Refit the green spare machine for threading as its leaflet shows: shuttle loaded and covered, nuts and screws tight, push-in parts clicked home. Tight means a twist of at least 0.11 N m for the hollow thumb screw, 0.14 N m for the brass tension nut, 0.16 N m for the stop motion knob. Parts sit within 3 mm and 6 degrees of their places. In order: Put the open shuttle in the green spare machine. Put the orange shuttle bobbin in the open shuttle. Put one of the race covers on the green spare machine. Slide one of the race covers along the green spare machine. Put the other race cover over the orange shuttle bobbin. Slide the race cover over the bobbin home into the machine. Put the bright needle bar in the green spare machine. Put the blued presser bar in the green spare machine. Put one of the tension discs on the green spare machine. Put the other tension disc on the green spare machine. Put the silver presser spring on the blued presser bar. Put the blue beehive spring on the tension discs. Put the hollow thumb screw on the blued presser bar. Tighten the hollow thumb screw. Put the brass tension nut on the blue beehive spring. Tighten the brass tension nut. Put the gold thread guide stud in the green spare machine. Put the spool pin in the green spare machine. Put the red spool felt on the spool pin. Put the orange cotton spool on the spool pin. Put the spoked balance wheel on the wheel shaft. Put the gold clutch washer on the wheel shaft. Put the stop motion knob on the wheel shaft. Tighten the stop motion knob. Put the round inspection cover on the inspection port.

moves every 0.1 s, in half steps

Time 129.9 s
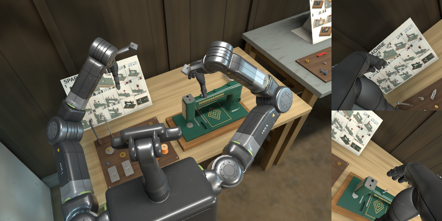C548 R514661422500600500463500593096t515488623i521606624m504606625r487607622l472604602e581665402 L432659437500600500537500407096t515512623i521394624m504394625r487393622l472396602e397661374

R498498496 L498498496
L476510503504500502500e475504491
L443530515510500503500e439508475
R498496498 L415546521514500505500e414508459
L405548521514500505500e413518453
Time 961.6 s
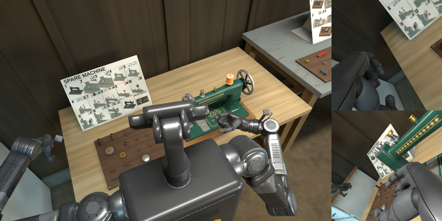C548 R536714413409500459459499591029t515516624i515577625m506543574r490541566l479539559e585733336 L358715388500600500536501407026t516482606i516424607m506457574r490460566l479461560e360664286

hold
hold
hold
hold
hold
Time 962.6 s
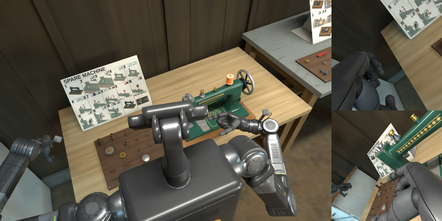C548 R535714413409500459459499591058t515498625i515597626m506543574r490541566l479539559e585733335 L358715387500600501536500407026t516482606i516424607m506457574r490460566l479461560e360664286

hold
hold
Ri500501500
R498500502t500508502i500498501
R490500501502500496500t500514502i500492502
R480500499506498494500t500515500i499488501
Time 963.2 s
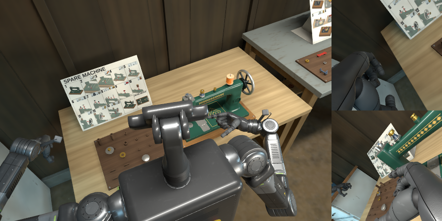C548 R535714413409501459459499591067t515491624i516604624m506543574r490541566l479539559e585733335 L358715387500600501536500407026t516482606i516424607m506457574r490460566l479461560e360664286

R466500498507498490500t500512496i500488500
R454502497509496485500t500510490i500489494
R440504493513496481500t501512483i500489486
R431506492515496479500t501509486i501488483
R427508492517494477500i501491488
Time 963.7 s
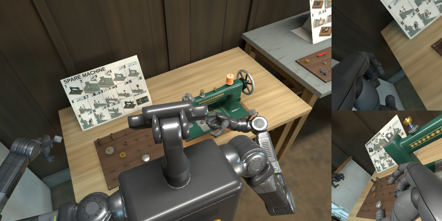C548 R521716411412518457455496589032t517515609i516580613m506543574r490541566l479539559e584734337 L358715387500600500536500407026t516482606i516424607m506457574r490460566l479461560e360664286

R426508494517494475500t500504497i501497495
R426508494517496475500t500501500i500500499
R425506492517496477500t500506499i500496499m500500499r500500499l500500499
R423506492517496477500t500501500i500498500m500500501r500499500l500499500
R422508494517494475500t500503499i500496499m500500499r500500499l500500499e483510547
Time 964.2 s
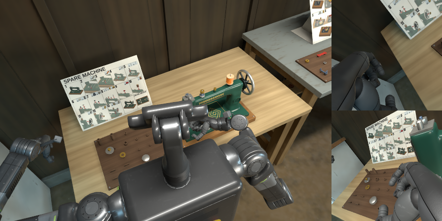C548 R502719408421543457450493586024t516520606i516574607m506543573r490540565l479539559e584735345 L358715387500600500536500407026t516482606i516424607m506457574r490460566l479461560e360664286

R424508494517494475500t500498500i500501500m500500501r500500501l500500501
R424508494517496477500
R422510494519496477500
R422510496517496477500
R422512496517494475500
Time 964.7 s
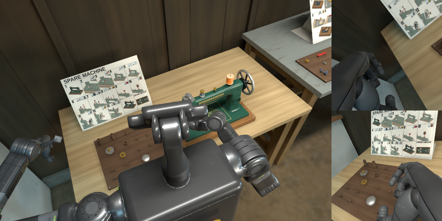C548 R482723406434565462444492582026t516518606i516575607m506543574r490540566l479539560e575737360 L357715387500600500536500407026t516482606i516424607m506457574r490460566l479461560e360664286

R422514496517494475500e429512556
R424514498517496477500e423510550
R424516500517496477500e422506546
R426518500519494477500
R426518500519494477500
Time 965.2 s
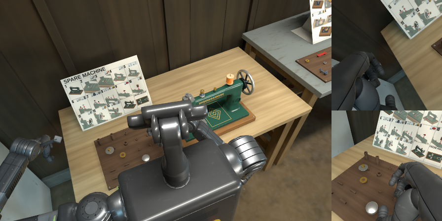C548 R462728406452583470438492578026t516518606i516575607m506543574r490540566l479539560e556739374 L357715387500600500536500407026t516482606i516424607m506457574r490460566l479461560e360664286

R426520498517496477500e428490544
R426522498517496477500e439478557
R428526498517494477500e450466569
R432528502517494477500e452458573
R432532504517494477500e445458559
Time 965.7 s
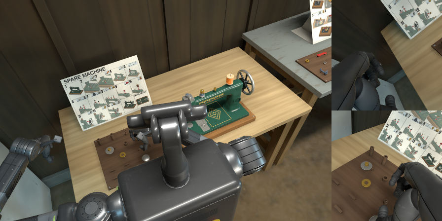C548 R443735406472594481432495574026t516518606i516575607m506543574r490540566l479539560e540732389 L357715387500600500536500407026t516482606i516424607m506457574r490460566l479461560e360664286

R434536504517494477500e434468536
R434540504517494477500e427476516
R438542503517496477500
R446536503515496481500
R458532502513496483500
